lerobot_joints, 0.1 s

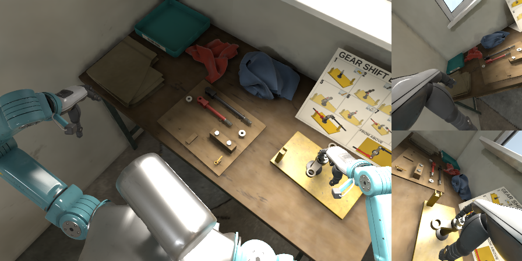R joints 102 98 -61 115 104 -73 -4, 455 -425 953, 1 1 -100, 91 40 1, 53, tips 15 -1 125, 18 91 126, 7 44 74. L joints 158 61 -71 115 110 -115 59, 378 279 1161, 0 0 -100, -100 0 0, 96, tips 15 12 123, 21 -106 124, 4 -106 125. Torso joints 134. Base. Camera 76 -144 1830, 43 16 -89, 24 -97 -5
{"right_j1.pos": 101.8, "right_j2.pos": 98.3, "right_j3.pos": -61.0, "right_j4.pos": 115.4, "right_j5.pos": 104.3, "right_j6.pos": -73.1, "right_j7.pos": -4.3, "right_grip.pos": 55, "right_thumb_x.pos": 14.9, "right_thumb_y.pos": -0.8, "right_thumb_z.pos": 124.6, "right_index_x.pos": 18.3, "right_index_y.pos": 90.9, "right_index_z.pos": 126.4, "right_middle_x.pos": 6.5, "right_middle_y.pos": 43.9, "right_middle_z.pos": 73.7, "left_j1.pos": 158.3, "left_j2.pos": 61.4, "left_j3.pos": -71.1, "left_j4.pos": 114.7, "left_j5.pos": 110.4, "left_j6.pos": -114.6, "left_j7.pos": 58.9, "left_grip.pos": 100, "left_thumb_x.pos": 15.2, "left_thumb_y.pos": 12.0, "left_thumb_z.pos": 123.1, "left_index_x.pos": 21.2, "left_index_y.pos": -105.7, "left_index_z.pos": 124.2, "left_middle_x.pos": 4.1, "left_middle_y.pos": -106.2, "left_middle_z.pos": 125.3, "t1.pos": 133.6, "forward.pos": 0.0, "left.pos": 0.0, "turn_left.pos": 0.0}

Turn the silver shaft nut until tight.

{"right_j1.pos": 101.5, "right_j2.pos": 97.6, "right_j3.pos": -60.9, "right_j4.pos": 112.9, "right_j5.pos": 103.8, "right_j6.pos": -73.2, "right_j7.pos": -5.6, "right_grip.pos": 61, "right_thumb_x.pos": 15.6, "right_thumb_y.pos": -0.6, "right_thumb_z.pos": 124.5, "right_index_x.pos": 14.5, "right_index_y.pos": 100.3, "right_index_z.pos": 123.8, "right_middle_x.pos": 6.5, "right_middle_y.pos": 43.9, "right_middle_z.pos": 73.8, "left_j1.pos": 158.4, "left_j2.pos": 61.3, "left_j3.pos": -71.1, "left_j4.pos": 114.7, "left_j5.pos": 110.4, "left_j6.pos": -114.7, "left_j7.pos": 59.0, "left_grip.pos": 100, "left_thumb_x.pos": 15.2, "left_thumb_y.pos": 12.0, "left_thumb_z.pos": 123.1, "left_index_x.pos": 21.2, "left_index_y.pos": -105.7, "left_index_z.pos": 124.2, "left_middle_x.pos": 4.1, "left_middle_y.pos": -106.2, "left_middle_z.pos": 125.3, "t1.pos": 133.6, "forward.pos": 0.0, "left.pos": -0.1, "turn_left.pos": 0.0}
